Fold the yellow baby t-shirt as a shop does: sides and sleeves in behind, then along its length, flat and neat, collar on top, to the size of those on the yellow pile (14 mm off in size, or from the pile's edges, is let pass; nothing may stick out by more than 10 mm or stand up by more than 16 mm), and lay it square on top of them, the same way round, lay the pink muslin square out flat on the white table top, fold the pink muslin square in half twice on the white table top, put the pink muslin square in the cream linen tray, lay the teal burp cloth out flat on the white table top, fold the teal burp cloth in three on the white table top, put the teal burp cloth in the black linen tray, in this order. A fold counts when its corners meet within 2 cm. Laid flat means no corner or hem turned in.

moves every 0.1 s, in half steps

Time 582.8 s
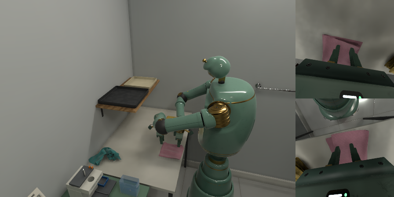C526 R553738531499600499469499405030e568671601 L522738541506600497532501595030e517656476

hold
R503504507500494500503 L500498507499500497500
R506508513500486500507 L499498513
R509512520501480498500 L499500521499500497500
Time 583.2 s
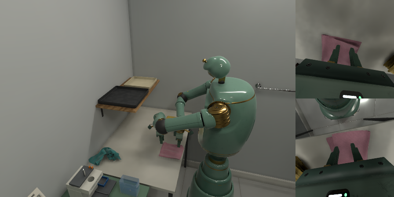C526 R553739533499600499474499403037e569671602 L522738542507600497532501595030e517657477

R510514521499478497504 L499500523499500497500
R511514524498476499500 L498498525499500497500
R511514524498474499503 L495498526499500497500
R511516524498474499500 L496500524499500497500
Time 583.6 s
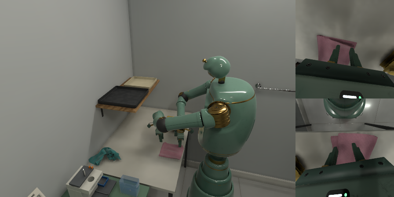C526 R555742538501600499492499400044e572672607 L521738548510599496532501595030e519658483

R510518521498478499504 L498500522499500497500
R506516516500484500500 L498498518499498497500
R506516513500490500500 L500498514499498497500
R505516508
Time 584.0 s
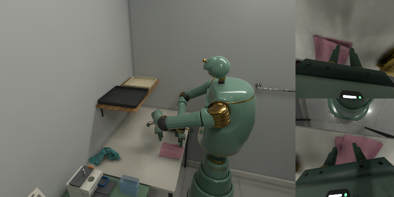C526 R557746542501600498505498400048e575674610 L520738552512599495531501595030e521658487

R504516505
R501516503
R501518503
R502516501
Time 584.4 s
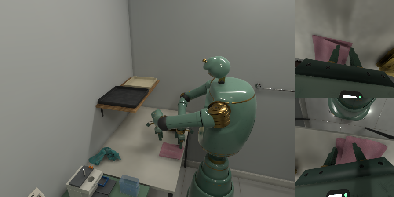C526 R557750543501600498505498400048e576676610 L520738552512599495531501595030e521658487

R502514501
R500512500
R500510500
hold
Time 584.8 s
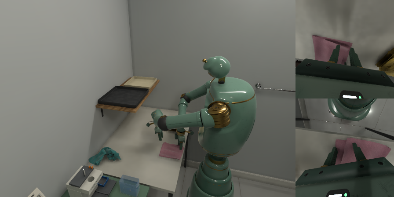C526 R557753543501600498505498400048e577677610 L520738552512599495531501595030e521658487

hold
hold
R500500500
R500504500
hold
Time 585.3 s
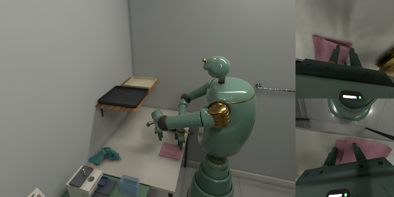C526 R557753543501600498505498400048e577677609 L520738552512599495531501595030e521658487

R503504499
R500504500
R500506500
R500506500 L500500500
hold
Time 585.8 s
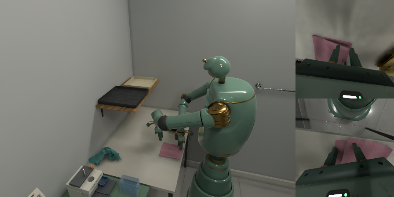C526 R557754543501600498505498400048e578678609 L520738552512599495531501595030e521658487

hold
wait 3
R500504500500500500494
R502502501
R501504503500498500495
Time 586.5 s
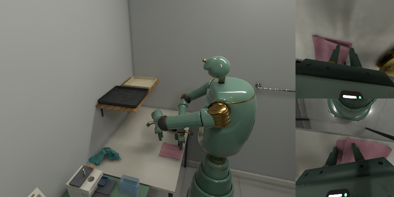C526 R557754543501600498505498400039e578678609 L520738552512599495531501595030e521658488

R501504506
R500504507498500499497
R500504507
R500504507500500500494
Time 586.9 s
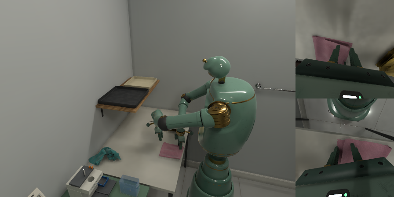C526 R557754543502600497505497400036e578678610 L520738552512599495531501595030e521658487

R500504507
R500504507
R500504507500500500497
R500504507500500500492
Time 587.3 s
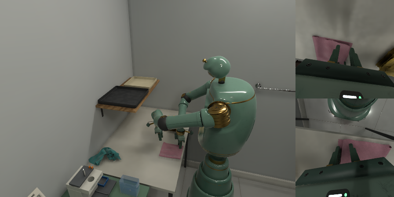C526 R557754545501600497505497400023e579677611 L520738552512599495531501595030e521658487

R501504506
R501504506
R501504506498500499500
hold
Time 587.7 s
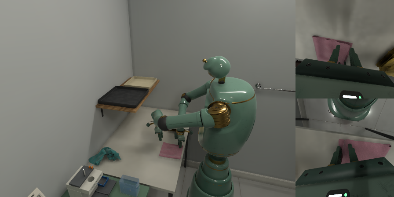C526 R557754545502600496506496400022e579677612 L520738552512599495531501595030e521658487

R501504503500500500500
R501504503502500501505
hold
R502504501500500500497
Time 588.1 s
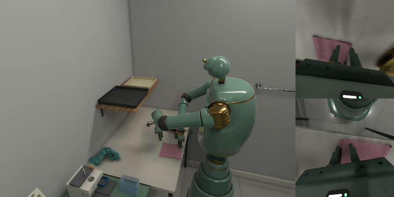C526 R557754545501600496506496400027e579677612 L520738552512599495531501595030e521658487

hold
hold
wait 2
R502496501 L499500497500502500505
R502488501 L498500496501502503510
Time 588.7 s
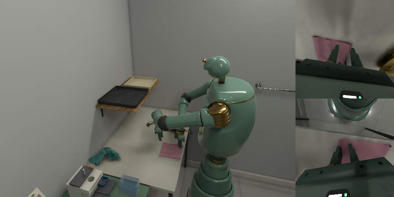C526 R557754546501600496506496400024e579677613 L520738552512599495532501595035e521658487

R502482501 L496500495
R500476500 L496500495501500503505
R500474500 L497502493501500503500
R500474500 L497502493502500504508
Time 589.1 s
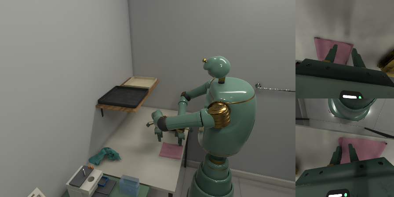C526 R557748546501600496505496400024e578675614 L519739550510599496532501595053e521658486

R502474504500496500500 L495504490501500506500
R506470509502494501506 L494506487501500506508e495494490
R509468515503490502500 L494508487503500507500
R512468522505486503500 L493510486503500509508
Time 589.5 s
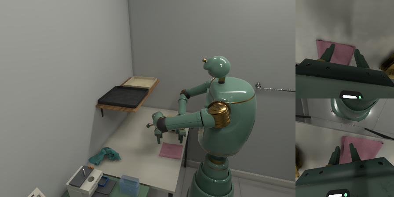C526 R558743548500600497510497401030e578671617 L518740548506600497532501595061e520658483

R514468526505482503500 L490512482503500509500
R516470527505480503500 L489514481503500509508
R515474524505478503500 L490514482503500509500
R515480521507478504500 L494514484502500508508
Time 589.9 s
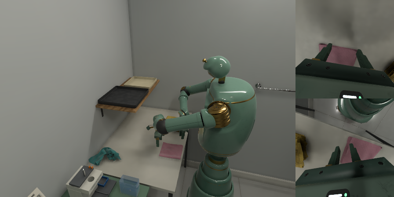C526 R562736554497600501526501404030e579666622 L516743544498600500532501595085e519658479

R513484520507478504500 L495514490501500506500
R512488518505474503504 L495516492
R512490518507470504500 L497518493501500503500
R512492518506468506500 L499518497
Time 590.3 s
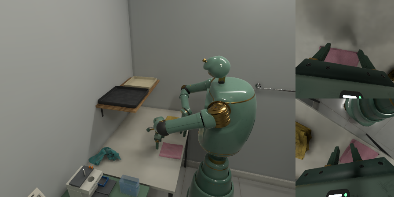C526 R564733558493600504545507411034e580663625 L515747542496600500532501595085e519660478

R512492515506468506500 L501518498
R512492515506466506506 L501520498
R510492514506468506500 L499522497
R509494513507472504500 L500520500
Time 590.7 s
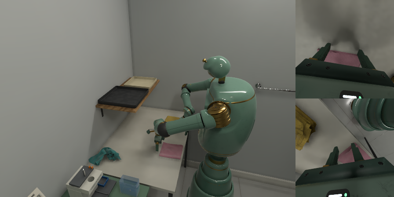C526 R566732561487599506565512425040e582662628 L515752542495600500532501595085e520663478

R506496509505476503500 L500516500
R507496507502482504500 L501512498
R504498505
R502498501502498501500
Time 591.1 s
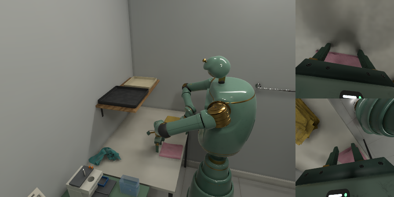C526 R567731562485599506572515432040e583661629 L515754542495600500532501595085e521665479

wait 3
L500500500
hold
hold
L502500501
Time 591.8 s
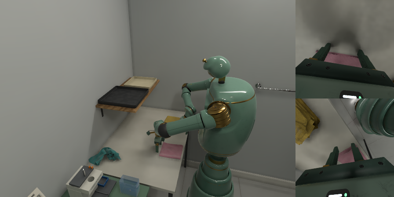C526 R567731562485599506572516432040e583661629 L515754542495600500532501595085e521665479

L502502501
hold
hold
hold
L503500499
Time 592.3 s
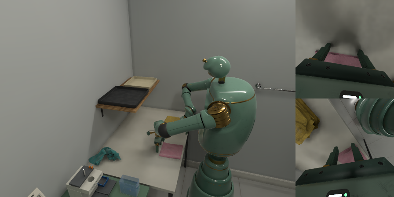C526 R567731562485599506572516432040e583661629 L515754542495600500532501595085e521665479

L507500497500498500500
L509500497500496500500
L509500497500496500500
L509502497500496500500
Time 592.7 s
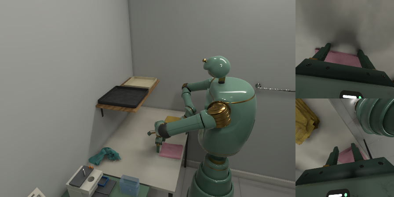C526 R567731562485599506572516432040e583661629 L516755542495600500530501595085e521665478

L509502497500496500500
L510502495
L512502496
L512502496
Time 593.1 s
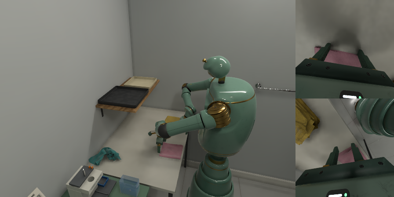C526 R567731562485599506572516432040e583661629 L518755541495600500528501596085e521665478

L513502494
L513502494
L512502496
L512502496
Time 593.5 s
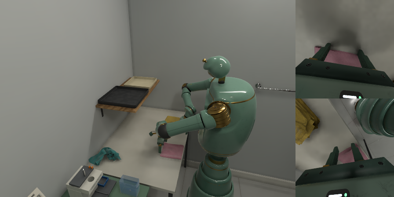C526 R567731562485599506572516432040e583661629 L519755541495600500528501596085e521665477

L514502497
L511502498
L507502497
hold
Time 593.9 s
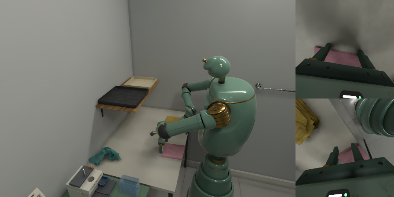C526 R567731562485599506572516432040e583661629 L521755540495600500528501596085e521665477

hold
hold
L507500497
L509500497
L511500498
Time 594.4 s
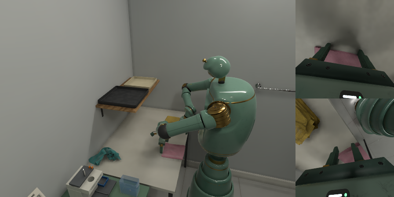C526 R567731562485599506572516432040e583661629 L522755540495600500528501596085e521665476

L509500497
L509502497
L509500497
L512500496
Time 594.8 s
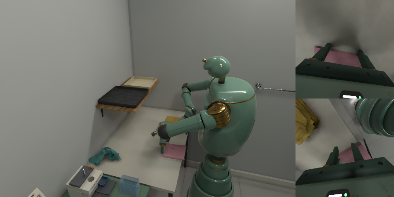C526 R567731562485599506572516432040e583661629 L524755539495600500528501596085e521665476

L512500496
L512500496
L509500497
L509500497
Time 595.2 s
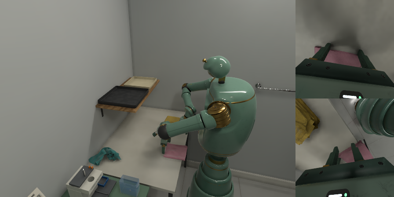C526 R567731562485599506572516432040e583661629 L526755539495600500528501596085e521665475

L509500497
hold
hold
hold
R498500499500498500500 L497494501
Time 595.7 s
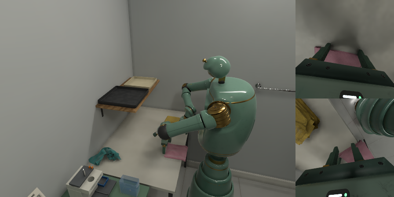C526 R567731562485599506572516432040e583661629 L527755538495600500528501596085e521666475

R496500500502496501500 L494486501500498500500
R493500500 L491480503
R494500501501496503505 L492478502500498500496
R494500498501496503500 L493476500500494500500
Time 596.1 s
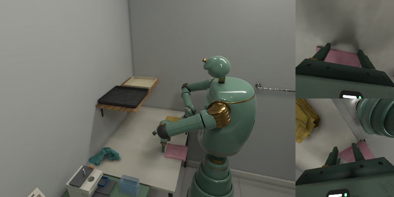C526 R566731562483598507574517434045e582661629 L526751539495600500527501596085e520663475

R494500498501494503500 L493474496502490501492
R489498498503494502500 L494472491502486504500
R488498500503494502500 L493472488504482505488
R489500498502494504500 L494472487504478505500
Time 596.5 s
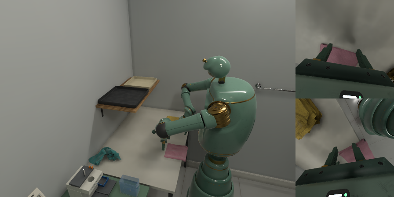C526 R564731562482598508576519438045e581661628 L524745537493600502517499599073e518660471

R489500498502494504500 L493472486503476507497
R489500498502494504500 L493476486503476507500
R487500499502494504500 L493480488504476505496
R486500500502492504500 L493482488506476506500
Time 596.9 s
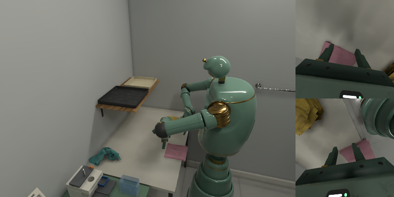C526 R561732562479597508578522442045e581661627 L523740535488599503499497600066e516656468

R484498499504492505500 L496484488506476506497
R482500498505494508500 L496488488507476507500
R481500497505494508505 L495488490509476508497
R479500496506492509500 L495488490510474507500
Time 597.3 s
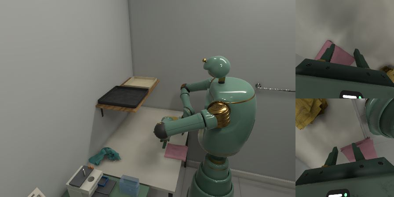C526 R557732561474596510580527447047e579661626 L521737532482598506482491598060e515655464

R476500496506490509500 L495488490510474507496
R476502496506492509500 L496488488509472508500
R475502498506492509500 L496490488509472508497
R475502498506490509500 L497492491509472508500
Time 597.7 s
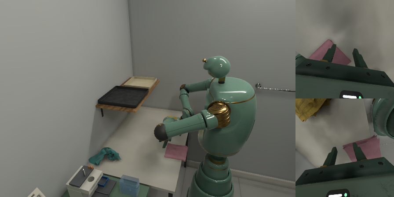C526 R553732561468594512581534452050e577661623 L520735530476597509465483592053e515655460

R473500497506490509500 L495492490509472508497
R476500496506492509500 L495494490509472508500
R474500495506492509500 L497496491510474507500
R473500497506494509500 L495498492513476506500
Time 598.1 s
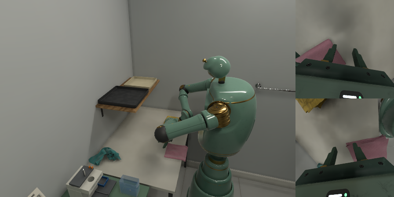C526 R547733560461591514582541460050e575662621 L519734528469595510448475582050e515656457

R472500499505494510500 L494498494520478506500
R471500498505494510500 L494500494524478506500
R469502497507494512500 L494500494524476506500
R468502498508494510500 L494498494523476508500
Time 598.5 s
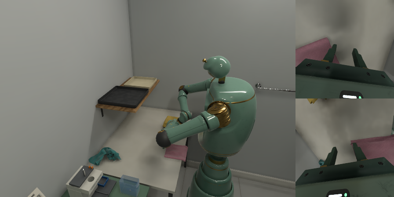C526 R540733560453587517580550466050e574662619 L518734527462591519435459564050e517660451

R469500499506494509500 L493498496523476508500
R471498498506496509500 L495500497524478506500
R472500499506496509500 L496500495524480506500
R473500497506494509500 L496500495522480507500e510516480
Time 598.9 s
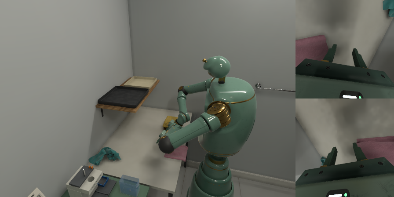C526 R533733559447583519578556472050e572663616 L516734526454584527428446544050e521665445

R477500499505496508500 L496500495517482506500
R481500500503496507500 L497500498514486504500
R487500499502498504500 L497498498511490502500
R492500497 L499500497506494502500
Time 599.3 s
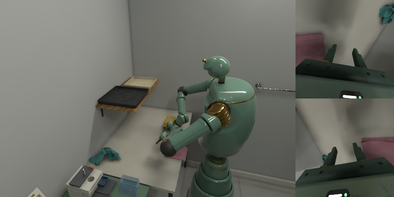C526 R529733559443580520576560475050e571663615 L515734526448580531426440530050e522668442

R498498499501500503500
L500500500
R502500501
B499500500
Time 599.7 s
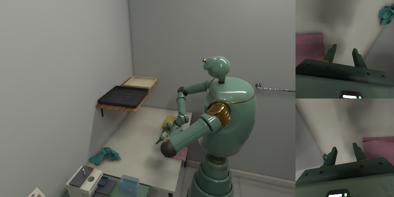C526 R529733559442579520575561476050e571663615 L515734526447579531426439529050e523668442

B493500501
B481501501
B468501502
B456502503
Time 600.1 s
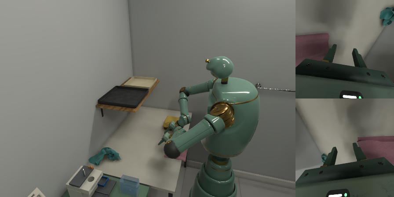C526 R535734556442579520575561476050e578663612 L522734523447579531426440529050e530668439

B447502504
B440502504
B437502505
B438503505
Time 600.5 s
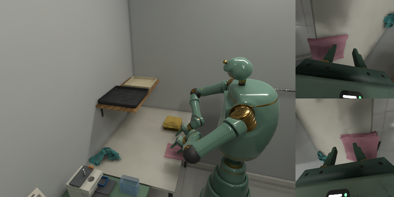C526 R558733546442579519576561477050e599663602 L545734512447579530425439528050e554668429

B442503504
B448502503
B458501503
B471501502
